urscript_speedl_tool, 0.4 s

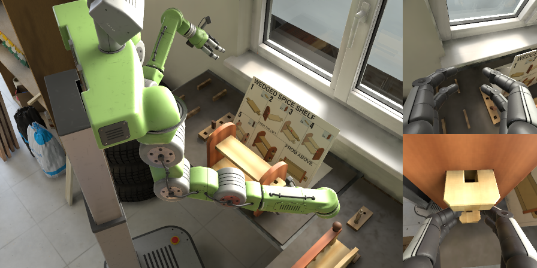R 241 1294 854, -42 72 56, 77 -3 63, 5, tips 19 -10 146, 18 11 147, -18 37 149, -18 -34 149. L 32 1073 1445, 67 72 18, 36 -9 -93, 44, tips 18 30 147, 18 -30 147, -18 -30 147, -18 30 146. Base. Camera 2201, -2 74 67, 100 3 0

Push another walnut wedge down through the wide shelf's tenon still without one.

speedl(in_tool([-0.016, -0.001, 0.018, 0.00, -0.04, 0.01]), a=5) # right
rq_move(255) # right
set_thumb([0.000, 0.000, 0.000]) # right
set_index([0.000, 0.000, 0.000]) # right
set_middle([0.000, 0.000, 0.000]) # right
set_ring([0.000, 0.000, 0.000]) # right
speedl(in_tool([0.000, 0.000, 0.000, 0.00, 0.00, 0.00]), a=5) # left
rq_move(165) # left
set_thumb([0.000, 0.000, 0.000]) # left
set_index([0.000, 0.000, 0.000]) # left
set_middle([0.000, 0.000, 0.000]) # left
set_ring([0.000, 0.000, 0.000]) # left
set_base([0.000, 0.000, 0.000])
